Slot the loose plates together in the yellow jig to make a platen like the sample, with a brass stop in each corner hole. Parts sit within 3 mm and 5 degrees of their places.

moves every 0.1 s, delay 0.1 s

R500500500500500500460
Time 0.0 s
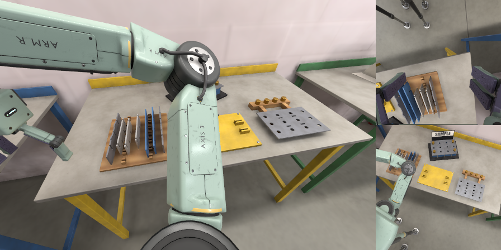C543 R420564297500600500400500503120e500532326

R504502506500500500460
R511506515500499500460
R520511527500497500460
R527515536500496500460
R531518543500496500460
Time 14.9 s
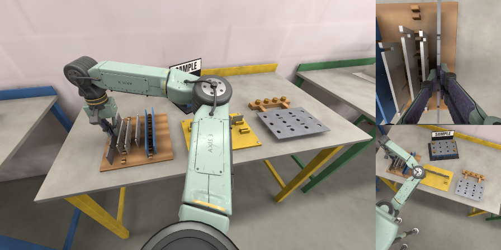C543 R425602353500600500401500483005e513551333

R503451500500501500500
R514459501500506500500
R527474501500511500500
R539490502500516500500
R546496502500518500500
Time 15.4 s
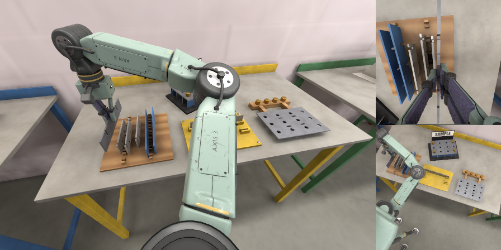C543 R433584354499600500400499494005e520543329

R548499502500519500500e542495484
R548500502499520500500e541495481
R548500503499520500500
R549500503499520499500
R549499502500520499500
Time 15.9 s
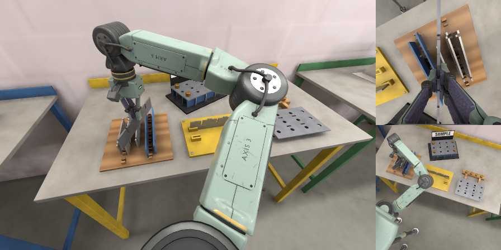C543 R457584355499600500404499528005e541541319

R549499502500520499500
R548499502500519500500
R549499503499520500500
R549499503499520500500
R547499502500519500500
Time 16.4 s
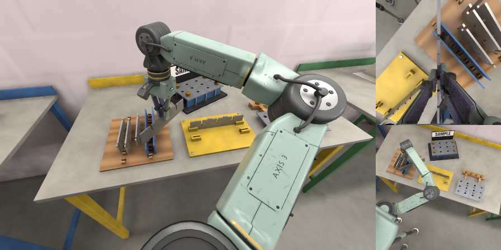C543 R482584356499600500420499560005e558542306

R548500502500519499500
R549500502500520499500
R548500503500519500500e519498473
R549499503500520500500
R547499502500519500500
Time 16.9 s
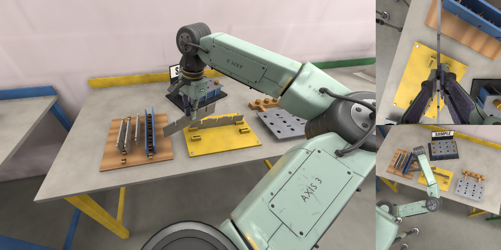C543 R507585358499600500445499584005e570542292

R547500502500519499500
R547501502500520499500
R542504502499519500500
R530515502499513501500
R518524501499506502500
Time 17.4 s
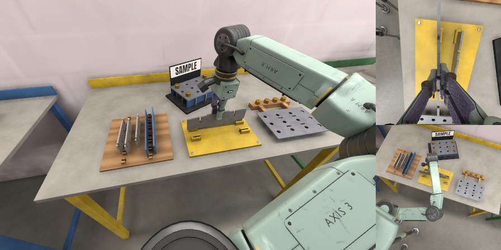C543 R530587359499600499477500597005e576544282

R507524500500502502500
R502516500
R500507500
hold
hold
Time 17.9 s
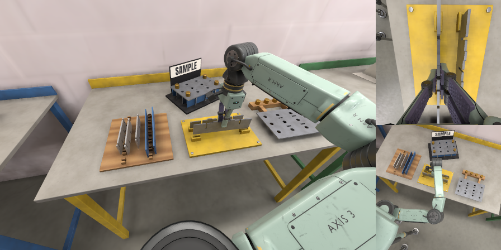C543 R533596359497600499480500598005e578549281

hold
R499500499
R499503499
R500506499
R500506500
R501504500
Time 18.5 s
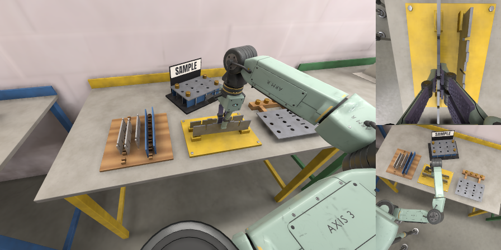C543 R533599359497600499480500598005e579550281

R502502500
R502502500
R500503500501500499500
R499506500501500498500
R499507500501500497500
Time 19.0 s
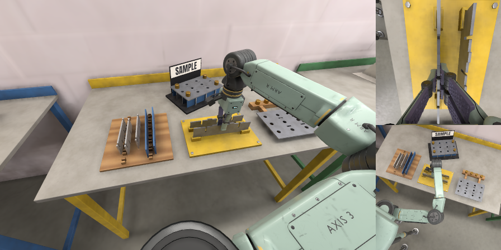C543 R533601359498600500480499598005e579551281

R499506500
R500505500
R500503500
R500501500
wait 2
R500502500500500500510
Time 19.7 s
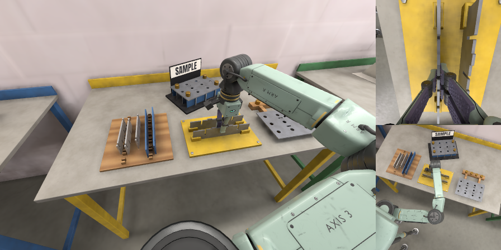C543 R533604359500600501480499598005e579551281

R500502500500500500509
hold
hold
R500494499
R500483500
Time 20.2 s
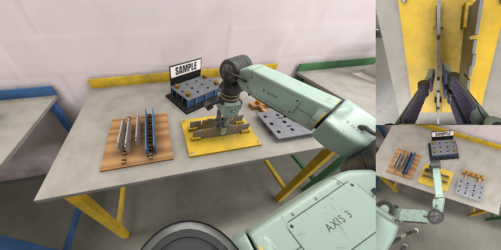C543 R533604359500600501480499598015e579551281

R494472500499503500500
R484465501499508500500
R471471501499515500503
R456485502500522500500
R446497502500528500500e482491526
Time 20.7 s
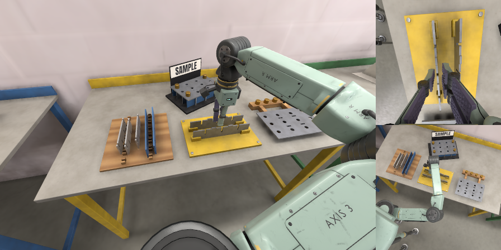C543 R525591359500600500495500600017e573542286

R444502502500529500500e482497529
R444502501500530501500e481504533
R444501501500529501500e477502533
R443501502500529501500e474504535
R444501502500530500500e471500533
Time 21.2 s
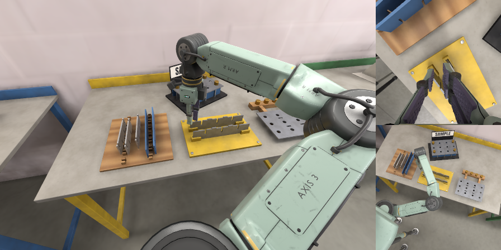C543 R496591360500600500545500589018e562542302

R442501502500531500500e468502534
R445502502500530500500e466502531
R443502502500530501500e463500529
R444501502500529501500e462504528
R446500501500528501500e461503525
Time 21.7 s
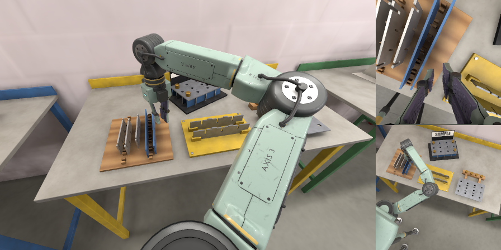C543 R467592361500600499584500554018e543542319

R452502501500525500500e463498519
R462501501501520500500e470496513
R474500501501514500500e480501509
R487500501500508501500e491504505
R496500501500503501500e498503502
